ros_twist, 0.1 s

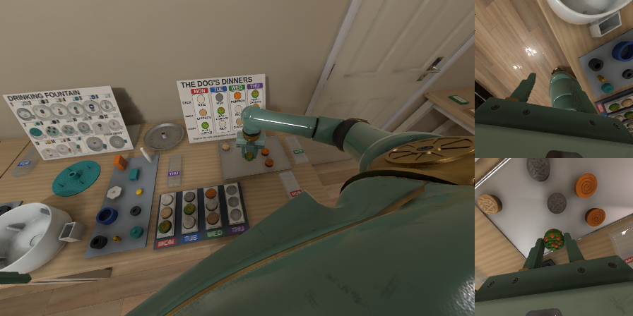R 428 -317 79, 0 0 -100, -61 -79 0, 39. L 349 432 160, 0 0 -100, 40 -91 0, 69. Base. Camera 94 -40 637, 50 -32 -80, -54 -84 0

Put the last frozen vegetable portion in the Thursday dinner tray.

right_twist: {linear: {x: -0.111, y: 0.200, z: 0.005}, angular: {x: -0.01, y: 0.00, z: 0.37}}
right_gripper: {position: 0.035}
left_twist: {linear: {x: 0.000, y: 0.000, z: 0.000}, angular: {x: 0.00, y: 0.00, z: 0.00}}
left_gripper: {position: 0.069}
cmd_vel: {linear: {x: 0.000, y: 0.000}, angular: {z: 0.00}}
